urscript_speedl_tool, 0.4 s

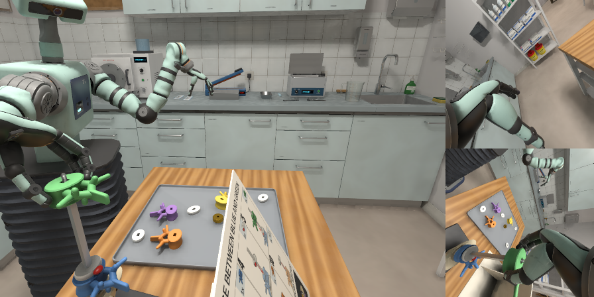R -209 168 289, 48 86 -16, 32 0 95, 43, tips 12 11 104, 18 66 105, 3 66 105. L -101 196 1156, 0 100 0, -98 0 -19, 81, tips 13 10 103, 18 -89 104, 3 -90 105. Base. Camera 1305, 0 37 93, 100 1 0

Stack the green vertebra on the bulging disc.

speedl(in_tool([0.012, 0.000, 0.022, 0.00, 0.00, 0.00]), a=5) # right
rq_move(166) # right
set_thumb([0.000, 0.000, 0.000]) # right
set_index([0.000, 0.000, 0.000]) # right
set_middle([0.000, 0.000, 0.000]) # right
speedl(in_tool([0.000, 0.000, 0.000, 0.00, 0.00, 0.00]), a=5) # left
rq_move(0) # left
set_thumb([0.000, 0.000, 0.000]) # left
set_index([0.000, 0.000, 0.000]) # left
set_middle([0.000, 0.000, 0.000]) # left
set_base([0.000, 0.000, 0.000])
